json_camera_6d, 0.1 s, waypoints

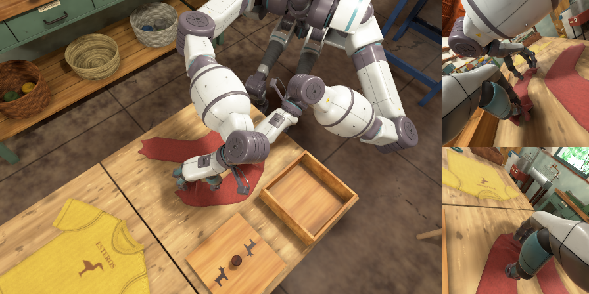R -67 117 876, -7 50 87, -99 -10 -2, 67, tips 21 14 153, 30 101 155, 6 102 155. L 108 23 915, -25 69 68, 59 -45 68, 0, tips 20 -45 154, 28 -62 155, 7 -61 154. Camera 855, 4 -50 -87
{"right": {"position": [-0.067, 0.117, 0.876], "rotation": [-0.078, 0.863, -0.499, -0.995, -0.101, -0.019], "gripper": 0.067, "thumb": [0.021, 0.014, 0.153], "index": [0.030, 0.101, 0.155], "middle": [0.006, 0.102, 0.155]}, "left": {"position": [0.108, 0.023, 0.915], "rotation": [-0.771, -0.566, 0.293, 0.586, -0.448, 0.676], "gripper": 0.000, "thumb": [0.020, -0.045, 0.154], "index": [0.028, -0.062, 0.155], "middle": [0.007, -0.061, 0.154]}}

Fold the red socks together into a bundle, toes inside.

{"right": {"position": [-0.067, 0.119, 0.879], "rotation": [-0.078, 0.863, -0.499, -0.995, -0.101, -0.019], "gripper": 0.067, "thumb": [0.021, 0.015, 0.153], "index": [0.029, 0.101, 0.154], "middle": [0.005, 0.101, 0.154]}, "left": {"position": [0.107, 0.023, 0.914], "rotation": [-0.772, -0.567, 0.288, 0.584, -0.454, 0.673], "gripper": 0.000, "thumb": [0.024, -0.076, 0.142], "index": [0.029, -0.043, 0.147], "middle": [0.007, -0.053, 0.150]}}
